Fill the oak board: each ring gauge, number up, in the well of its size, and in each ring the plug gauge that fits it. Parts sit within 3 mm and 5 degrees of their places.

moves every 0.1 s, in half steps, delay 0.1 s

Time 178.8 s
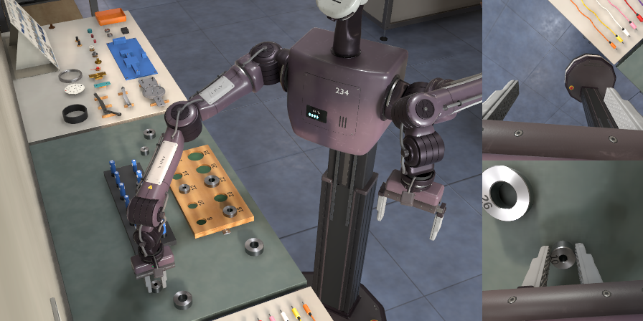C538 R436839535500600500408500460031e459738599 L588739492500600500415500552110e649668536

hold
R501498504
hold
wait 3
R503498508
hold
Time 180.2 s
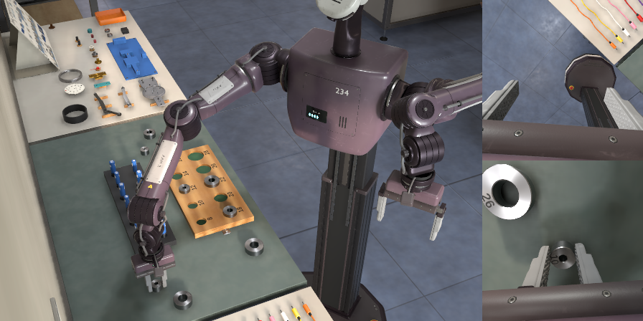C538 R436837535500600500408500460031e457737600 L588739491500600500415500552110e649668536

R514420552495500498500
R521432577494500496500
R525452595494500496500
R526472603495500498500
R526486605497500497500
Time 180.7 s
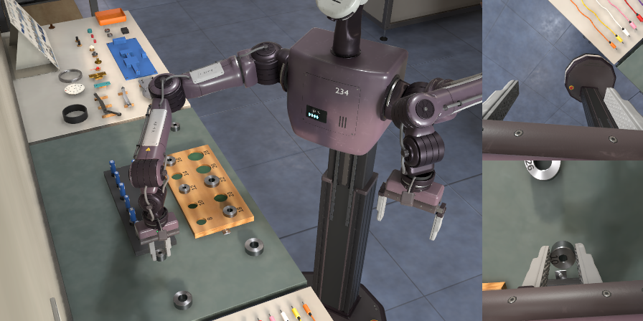C538 R440819551501600495408499460031e445729625 L588739492500600500415500552110e649668536

R529494606497500497500e496484603
R531498606495500498500e505480604
R531500608494500496500e514478605
R530500608494500496500
R529498606495500498500
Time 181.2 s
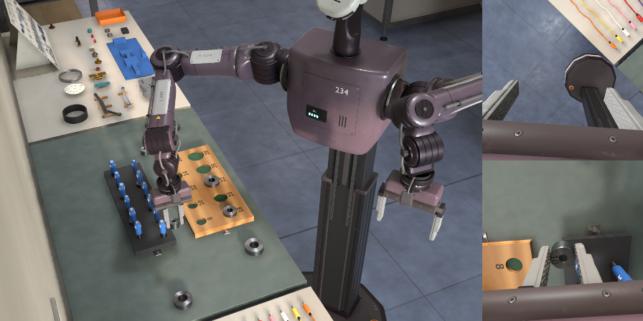C538 R448818581504600491408500460031e445724657 L588739492500600500415500552110e649667536

R529500606495500498500
R528510605495500498500
R527520601497500497500
R522536581497500497500
R517548560495500498500
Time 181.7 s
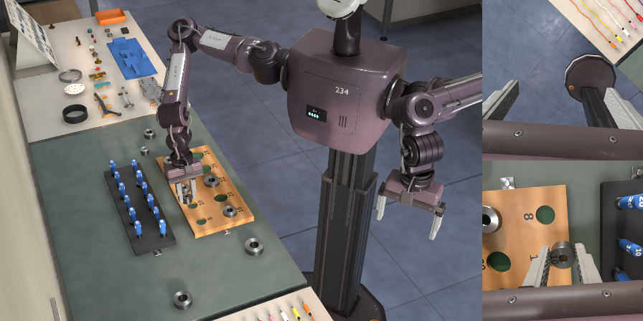C538 R455820610506599486408500460031e457714684 L588739492500600500415500552110e649667536

R509546533
R505536513
R503518503
hold
hold
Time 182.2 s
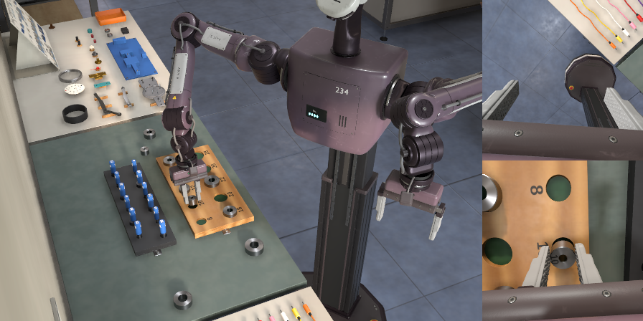C538 R457831618507598484408500460031e459713686 L588739492500600500415500552110e648667536

R503498503
R503500501
R504508499
R505514496
R502510499
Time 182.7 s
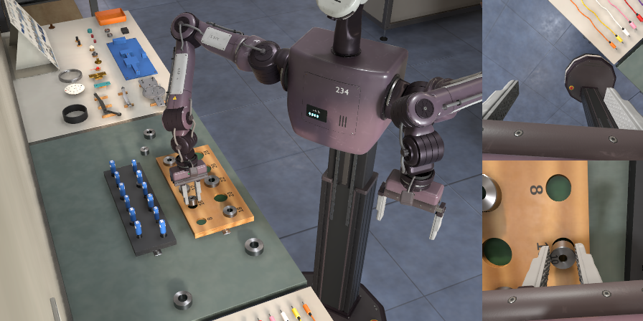C538 R458832618507598484408500460031e458713685 L588739492500600500415500552110e649667536

R500504506
R502502506
R501504502501500502500
R503506501510500505500
R503506501517500507500
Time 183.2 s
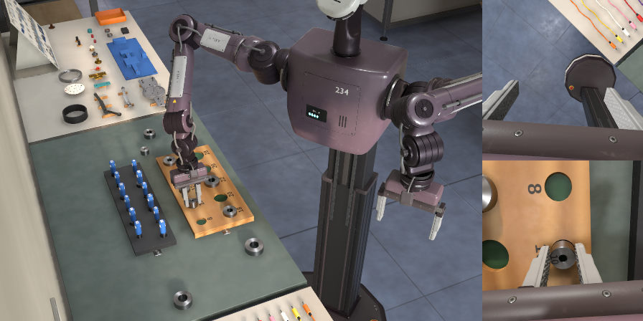C538 R458834618507598484408500460031e457714684 L588739492500600500415500552110e649667536

R504506499520500508500
R504504499520500508500
R504502499510500505500
hold
R503500501500500500500
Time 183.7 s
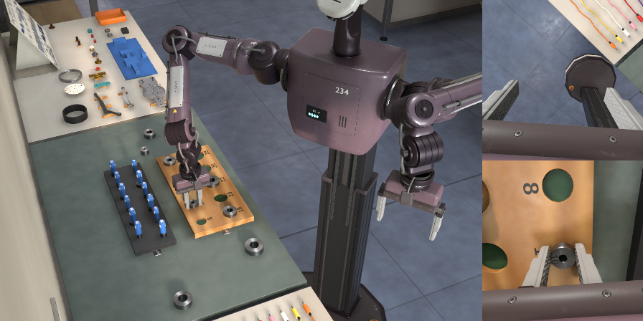C538 R458836618500600500408500460031e453719676 L588739492500600500415500552110e649667536

hold
hold
R503500501500500500513
hold
hold
hold
